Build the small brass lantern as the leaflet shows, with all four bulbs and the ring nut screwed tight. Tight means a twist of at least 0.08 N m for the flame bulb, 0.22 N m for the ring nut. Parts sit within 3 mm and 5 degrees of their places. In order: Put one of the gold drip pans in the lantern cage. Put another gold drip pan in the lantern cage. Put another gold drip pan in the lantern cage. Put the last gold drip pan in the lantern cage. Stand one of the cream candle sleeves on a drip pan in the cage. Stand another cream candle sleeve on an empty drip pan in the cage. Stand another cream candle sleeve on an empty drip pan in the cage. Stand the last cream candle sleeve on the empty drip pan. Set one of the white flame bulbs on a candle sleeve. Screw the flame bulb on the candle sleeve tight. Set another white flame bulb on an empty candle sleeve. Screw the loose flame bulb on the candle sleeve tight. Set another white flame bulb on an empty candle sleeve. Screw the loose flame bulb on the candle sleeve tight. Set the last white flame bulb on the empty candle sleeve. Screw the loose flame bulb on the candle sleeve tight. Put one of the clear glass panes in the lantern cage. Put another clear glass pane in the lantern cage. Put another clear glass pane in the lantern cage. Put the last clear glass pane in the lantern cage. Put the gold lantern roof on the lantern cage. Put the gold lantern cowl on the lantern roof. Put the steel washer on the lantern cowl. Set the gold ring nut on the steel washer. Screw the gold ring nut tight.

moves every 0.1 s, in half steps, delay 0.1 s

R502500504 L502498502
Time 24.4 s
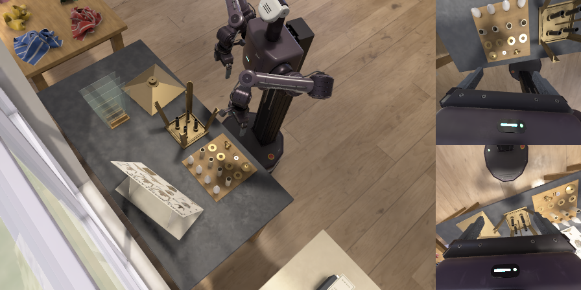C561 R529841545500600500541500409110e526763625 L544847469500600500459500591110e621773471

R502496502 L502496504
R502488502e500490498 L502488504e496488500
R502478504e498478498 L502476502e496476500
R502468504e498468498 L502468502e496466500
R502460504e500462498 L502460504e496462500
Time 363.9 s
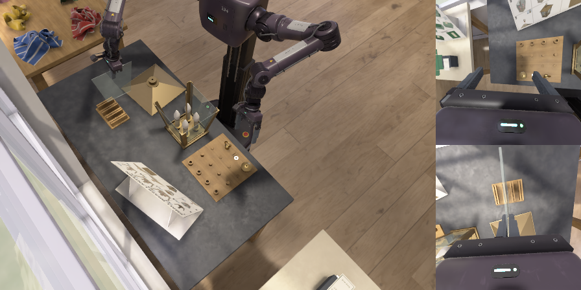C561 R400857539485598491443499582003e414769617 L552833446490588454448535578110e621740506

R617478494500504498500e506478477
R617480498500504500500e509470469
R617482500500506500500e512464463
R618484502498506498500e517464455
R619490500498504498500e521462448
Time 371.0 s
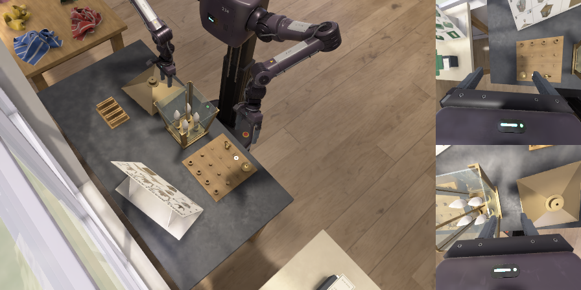C561 R455870547497599485441510580062e416769610 L552833446490588454448535578110e621740506

R441538593512510497500e488514577
R445546589512510497500e493516572
R447554583510508497500e497530572
R450560579510508497500e499540568
R459562570508508499500e503534551
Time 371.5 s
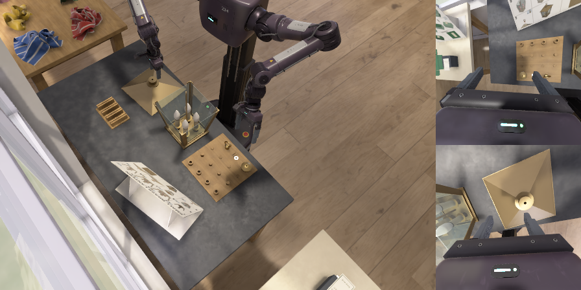C561 R440884571499600497449502586068e414776631 L552833446490588454448535578110e621740506

R469560553506508499500e505534531
R481556532e505536511
R492550515502502500500
R499534506
R502518502
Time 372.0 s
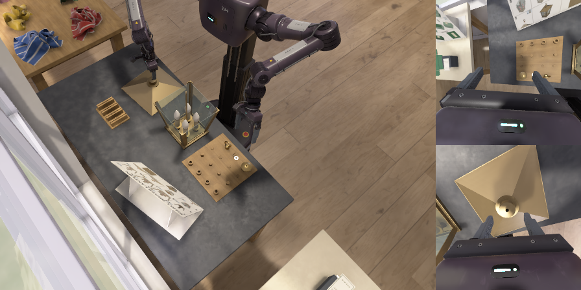C561 R435899579500600500452500588068e415784635 L552833447490588454448535578110e621740506

R500508500
hold
hold
hold
R502516500
R502536498
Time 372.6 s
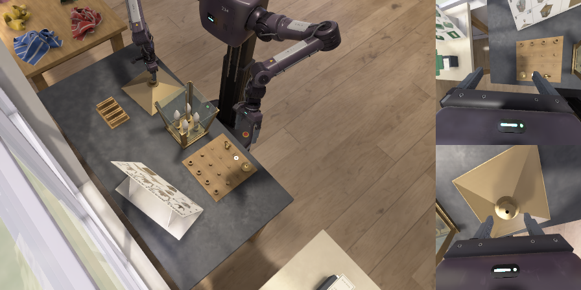C561 R435900579500600500452500588068e415785633 L552833447490588454448535578110e621740506

R502544498
R500544500
R502534502
R502520502500500500460
R502510502500500500460
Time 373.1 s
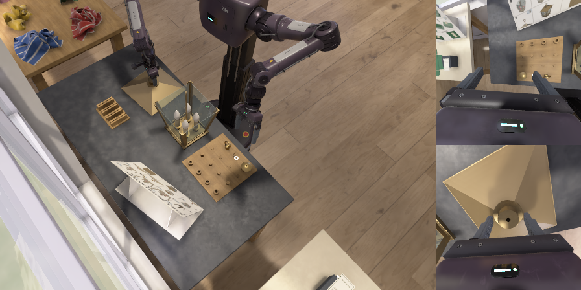C561 R435911578500600501452499588068e415790629 L552833446490588454448535578110e621740506

R502504502498500500460
hold
hold
R500498502500500500460
R500498502500500500460
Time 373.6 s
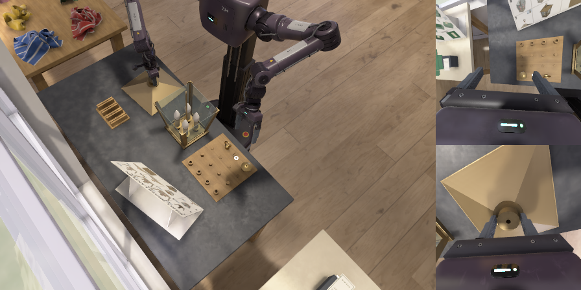C561 R435912578500600500452500588043e415791629 L552833447490588454448535578110e621740506

R500498502500500500490
R500498502500500500490
R500498502500500500490
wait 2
R500484502
R500466502
R502446500
R504428498
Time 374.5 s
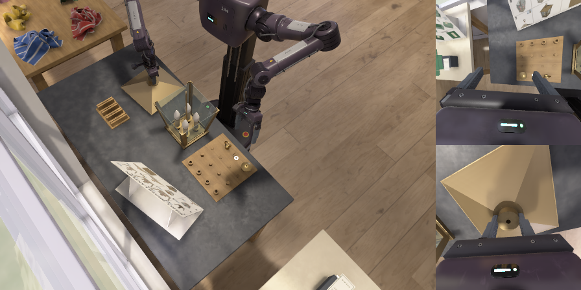C561 R435908578500600500452500588043e415788632 L552833446490588454448535578110e621740506

R507410495500502500500
R507400491500504500500
R510396485
R512396479500502500500
R515398473500504500500
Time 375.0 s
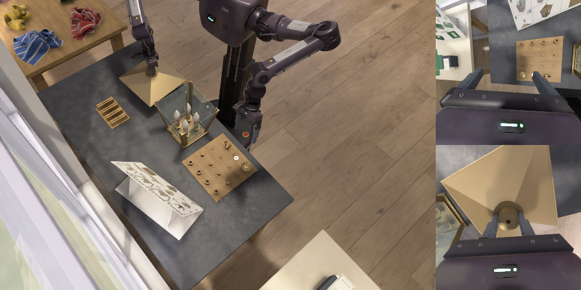C561 R436882575500600500454500589043e415779637 L552833447490588454448535578110e621740506

R517400470500504500500e498462482 Le496502496
R519400466498504500500e499450472
R522402462e502434462
R526406460500502502500e507418450
R528406457500502502500e515410447
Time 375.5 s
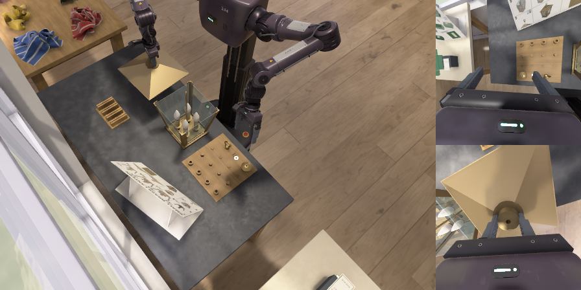C561 R441856566501600500458500591043e415763629 L552833446490588454448535578110e621740506

R533410453498502500500e525408450
R535414449498502500500e531412449
R537418447e538420445
R542422444498502502500e538434445
R546426440e544440444
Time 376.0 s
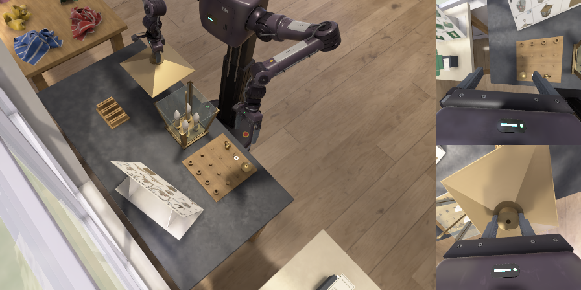C561 R451832552500600501460499592043e424740616 L552833446490588454448535578110e621740506

R551432437500502500500e550442441
R557442435e549456437
R561452434498500500500e545472432
R563464432498502500500e547482428
R565478430e552490423
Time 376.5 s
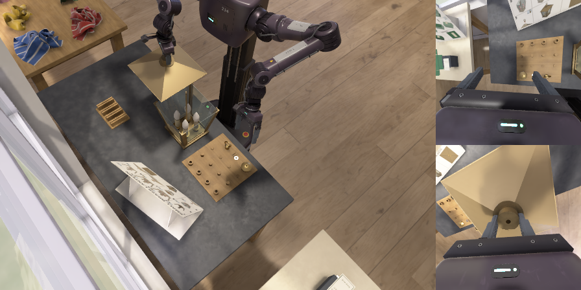C561 R466817533500600501462499593043e437729598 L552833446490588454448535578110e621740506

R567496428e552502419
R565512430e552512419
R554532441e548522426
R541548452e536530437
R523554472e523532452
